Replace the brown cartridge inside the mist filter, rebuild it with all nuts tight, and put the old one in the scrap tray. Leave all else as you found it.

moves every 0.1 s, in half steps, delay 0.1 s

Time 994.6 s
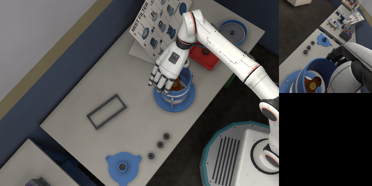C571 R509808366500600500436500423136t527480674i530640677m505640676r481631672l460658638e593752318

R503528497
R501526496
R501526498
R502526499500500500500
R502526499
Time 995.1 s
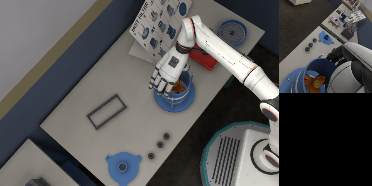C571 R509818366500600500436500423136t527480674i530640677m505640676r481631672l460658638e593752318

R502522499
R502518499
R502512499
R502504499
R502498499
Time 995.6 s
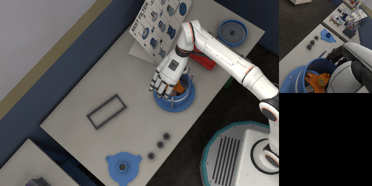C571 R509824366501600500436500423136t527480674i530640677m505640676r481631672l460658638e593752318

hold
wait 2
R502494501
R504494501
hold
R504494499
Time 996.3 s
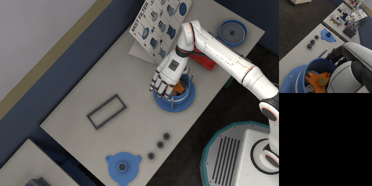C571 R510825367500600500436500423136t527480674i530640677m505640676r481631672l460658638e593752318

hold
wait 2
R502496499
R501500498
R501500498
R501500496
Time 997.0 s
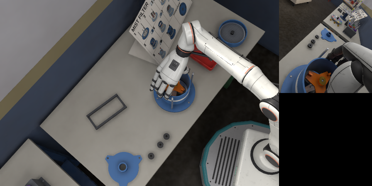C571 R510825367501600500436500423136t527480674i530640677m505640676r481631672l460658638e593752318

R503500497
R502500499
R502500499
R502500499
R502498499
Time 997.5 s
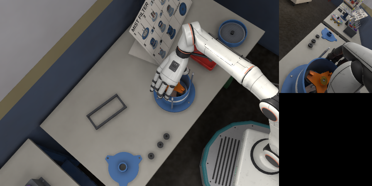C571 R510827366501600500436500423136t527480674i530640677m505640676r481631672l460658638e593752318

R500498500
R500500500
R502500499
R503498497
R501498498
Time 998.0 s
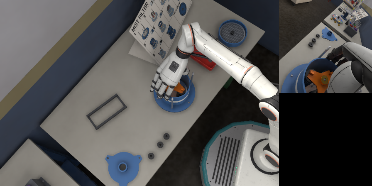C571 R510828367500600500436500423136t527480674i530640677m505640676r481631672l460658638e593752318

R501500498
R502502499
R502500499
R502500499
R502504499
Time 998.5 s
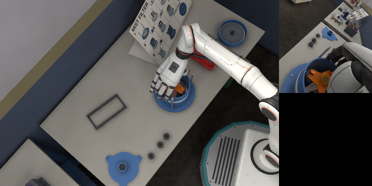C571 R510829366501600500436501423136t527480674i530640677m505640676r481631672l460658638e593752318

R502494499
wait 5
R502496499
hold
hold
Rt494487495i501513497m500513499r500511499
Rr500513498
Rt494487494i502513496m500513498r500513498
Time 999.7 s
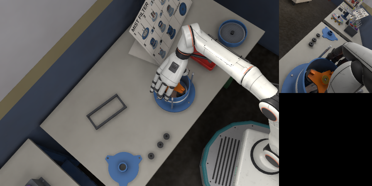C571 R510829366501600500436500423136t522473671i531649675m505649676r481639672l460658638e593752318

R502504501t497488494i501511496m500513498r500513497
Rt498499499i500506498m501507500r500508499
R502500499t499506503i499501500m501503501r501505500
Rt500509504i499500500m501501501r501502501
Ri500501500m500502501r501503500
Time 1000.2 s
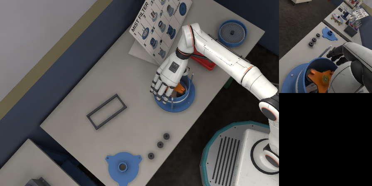C571 R510830366500600500436500423136t519470670i531657673m505659675r481652670l460658638e593752318

Rt500504502m500503501r500504500
Ri500501500m500503501r500504500
Ri500503499m500503500r500504500
Ri500504498r500504500
hold
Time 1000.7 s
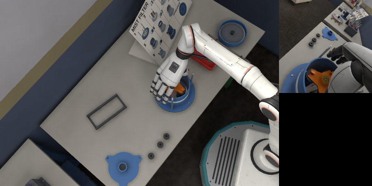C571 R510830366500600500436500423136t519474671i531662671m505664676r482659670l460658638e593752318

R502492501
R502484501i500504498
R502470501
R502456499
R501440498i500503499
